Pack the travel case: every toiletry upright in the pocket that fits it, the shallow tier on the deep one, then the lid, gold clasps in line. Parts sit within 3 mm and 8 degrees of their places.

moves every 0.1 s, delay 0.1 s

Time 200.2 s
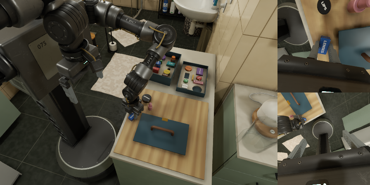C551 R460605339500600499450500413110e424537289 L493713382500600500579500438027e528615422

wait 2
L500498500
L500496499
L500490499
L499485500
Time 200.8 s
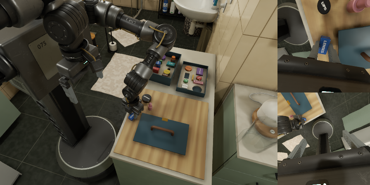C551 R460605339500600499450500413110e424537289 L493712382500600500579500438027e528614422

L500480500
L501477500
L503475500
L505477501
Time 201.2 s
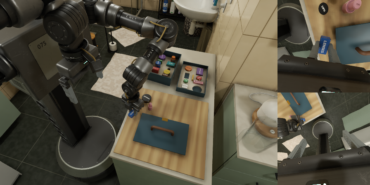C551 R460605339500600500450500413110e424537289 L493704382500600500579500438027e529608422

L512480502501499500500
L521482503500498500500
L532488505500496500500
L542494508500496500500e508488527
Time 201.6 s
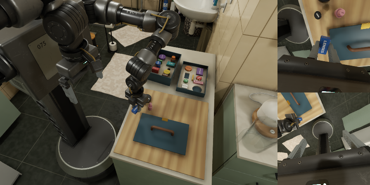C551 R460605339500600500450500413110e424537289 L499695383500600500580500440027e531601426

L547499513500496500500
L549501517500496500500
L548501520500496500500
L546500522500496499500
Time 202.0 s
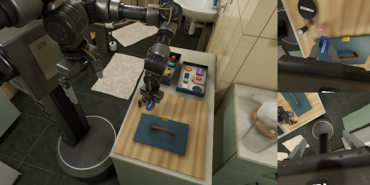C551 R460605339500600500450500413110e424537289 L519695389499600500583501445027e534598438

L543499524500496499500
L542498526500496499500
L540498529500496500500e501495528
L540498532500496500500e501492528
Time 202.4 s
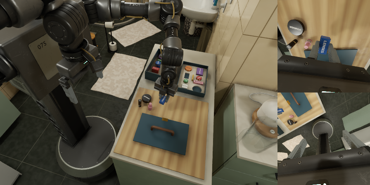C551 R460605339500600500450500413110e424537289 L537695399500600500586500449027e536597451

L541499534500496500500
L541500534500496499500
L538501536500496499500
L537498537500496499500
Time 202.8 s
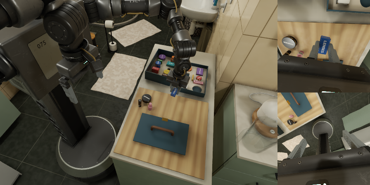C551 R460605339500600500450500413110e424537288 L554695413500600500589500455027e536595462

L533497539500496500500
L529498542500496500500
L527499544500496500500
L527500546500496500500e496498520
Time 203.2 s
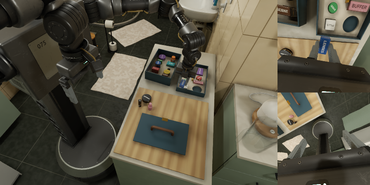C551 R460605339500600500450500413110e424537289 L567694430500600500592500460027e535596472

L525501546500496500500e496498518
L523501546501496499500e496500517
L520500543501496499500e496503515
L518499541500495500500e496505513
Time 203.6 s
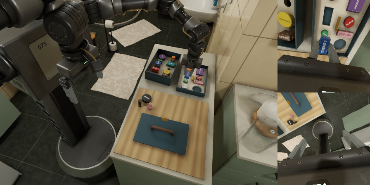C551 R460605339500600499450499413110e424537289 L577694449500600500594500465027e533596480

L513502534500496500500e497508511
L508505527500497500500
L504511517
L502515510
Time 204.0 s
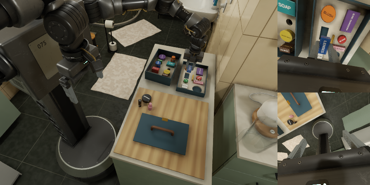C551 R461605339500600499450499413110e424537289 L582696463499600499595500470027e532598485

L500521503501499499500
L500524501
L500523500
L501520500
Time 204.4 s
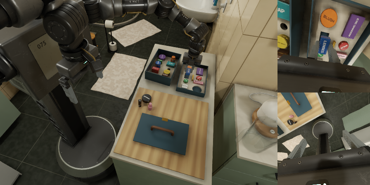C551 R460605339500600500450500413110e424537289 L582703464500600500596500471027e532603484

L501513500
L499506500
L499501500
hold
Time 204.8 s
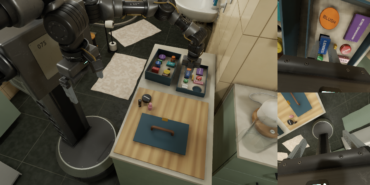C551 R461605339500600499450500413110e424537289 L582709464500600500596500471027e532607482

L500500500
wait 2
L499500501
hold
L499500501
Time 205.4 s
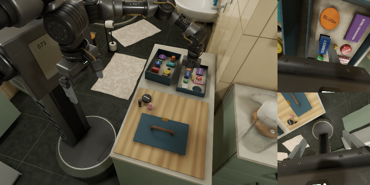C551 R460605339500600500450500413110e424537289 L582710465500600500596500471027e532608482

L499501500
L499502500
L500503499
L500505499
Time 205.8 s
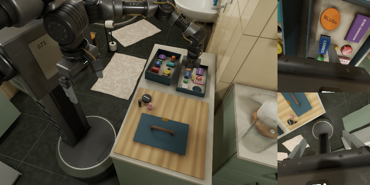C551 R460605339500600499450499413110e424537289 L582710465500600500596500471027e532608483

L500506500
L500506500
L500504500
L500502500
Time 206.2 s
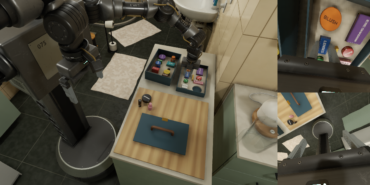C551 R460605339500600499450499413110e424537289 L582713465500600500596500471027e532609482

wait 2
L499501500500500500515
L499501500500500500506
hold
L500501500
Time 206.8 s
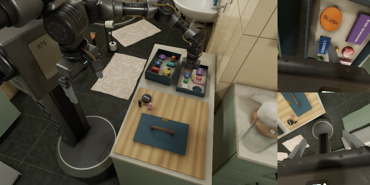C551 R460605339500600499450500413110e424537289 L582713465500600500596500471027e532610482

hold
hold
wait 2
L500499500
L500496500
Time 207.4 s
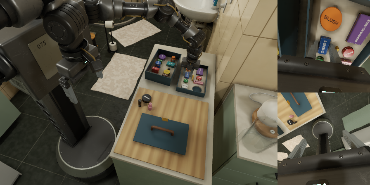C551 R460605339500600500450500413110e424537289 L582713465500600500596500471033e532610481

L500491500
L499486500
L499480500
L500476500
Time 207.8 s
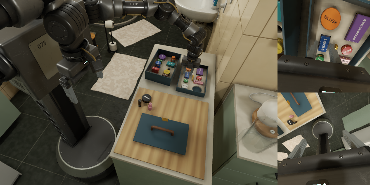C551 R461605339500600499450499413110e424537289 L582710465500600500596500471033e532608483

L499476498
L498477494
L496478487500501501500
L492481478500501501506
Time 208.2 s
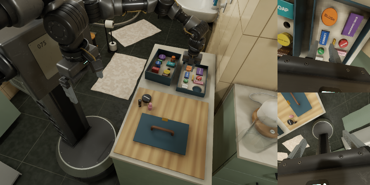C551 R460605339500600499450499413110e424537289 L581700463500600500596500471033e531602486

L486487468500501500500e502489495
L481492461500501500500e502491491
L478496458500502500500
L477499456
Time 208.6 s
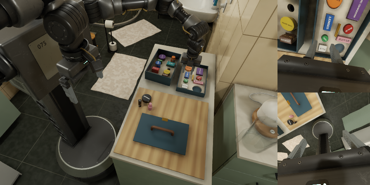C551 R460605339500600499450499413110e424537289 L575694449500600500595500469039e532597484

L473501457500501501500
L469501458500501501500
L466501458500502500500
L465502459e503501480
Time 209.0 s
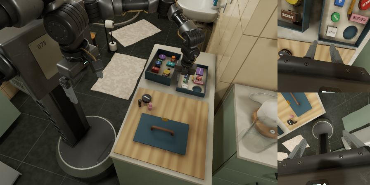C551 R461605339500600499450499413110e424537289 L564694431500600500594500467039e533598478

L465501461500502500500e504499477
L464500462
L462499465
L460499469500501501500
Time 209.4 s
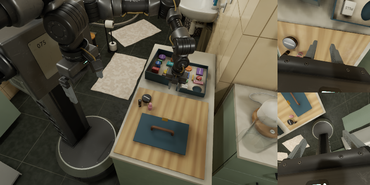C551 R460605339500600499450499413110e424537288 L549695415500600501594500465039e535598469

L457498472499502501500
L455499474e502501476
L456500476500502500500
L461500479
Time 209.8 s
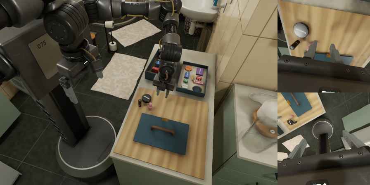C551 R460605339500600499450499413110e424537289 L531694403500600500593500463039e536599459

L468500483
L475501488500501501500
L484502493
L491503497
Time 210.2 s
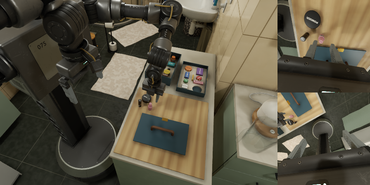C551 R460605339500600500450500413110e424537289 L519694397500600500592500462039e536601450

L496507499
L499512500
L500516501
L500519501
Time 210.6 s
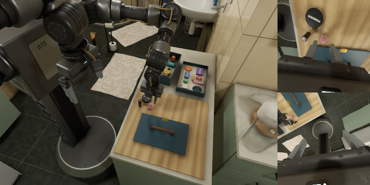C551 R460605339500600499450500413110e424537289 L517698396500600500592500462039e535603448

L501521500
L500522499
L500519500
L500515500
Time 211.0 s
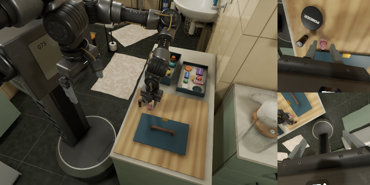C551 R460605339500600499450500413110e424537289 L517707396499600501592501461039e535609447

L500509500
L499505500
hold
hold
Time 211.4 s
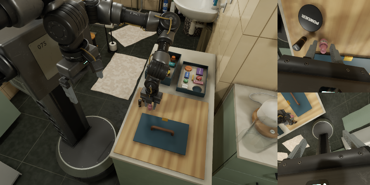C551 R460605339500600499450500413110e424537289 L517711396500600500592501461039e534613447

L500500500
hold
hold
L500500500500500500461
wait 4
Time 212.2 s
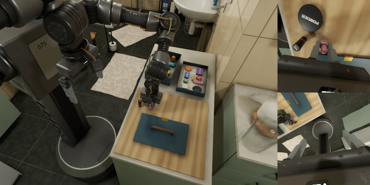C551 R460605339500600499450500413110e424537289 L517711396500600500592500461024e534613447

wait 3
L500498500e500495498
L499495500
L500489500
L500483501
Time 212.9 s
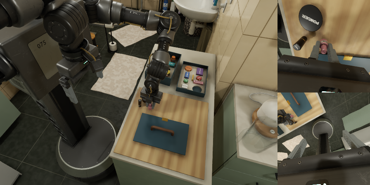C551 R460605339500600500450499413110e424537289 L517709396500600500592500461023e534611446

L500477501
L499474501
L499473500
L499473500
